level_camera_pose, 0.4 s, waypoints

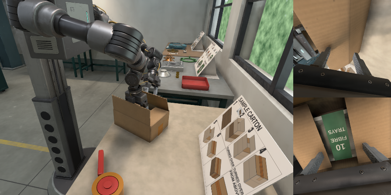R -41 478 777, 7 99 9, 79 0 -61, 110. L 32 435 906, -10 66 -74, 70 58 42, 63. Base. Camera 589, 1 45 89, 100 -2 0
R490620444507599509579500439110 L508609476490566426570558542063 B500500500

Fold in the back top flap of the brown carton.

R490620444509599511579500438110 L505619472490567426570557543063
